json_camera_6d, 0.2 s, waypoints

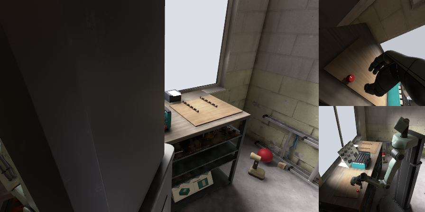R -572 200 768, 37 73 57, -46 -39 80, 44, tips 19 24 149, 31 87 150, 9 87 150, -14 49 80. Base. Camera 633, -1 -90 -44
{"arm": {"position": [-0.572, 0.200, 0.768], "rotation": [-0.808, 0.558, -0.192, -0.460, -0.393, 0.796], "gripper": 0.044, "thumb": [0.019, 0.024, 0.149], "index": [0.031, 0.087, 0.150], "middle": [0.009, 0.087, 0.150], "ring": [-0.014, 0.049, 0.080]}, "base": [0.000, 0.000, 0.000]}

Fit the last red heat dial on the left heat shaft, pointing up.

{"arm": {"position": [-0.572, 0.209, 0.773], "rotation": [-0.811, 0.554, -0.185, -0.453, -0.396, 0.799], "gripper": 0.044, "thumb": [0.020, 0.024, 0.149], "index": [0.031, 0.087, 0.150], "middle": [0.009, 0.087, 0.150], "ring": [-0.014, 0.049, 0.080]}, "base": [0.000, 0.000, 0.000]}
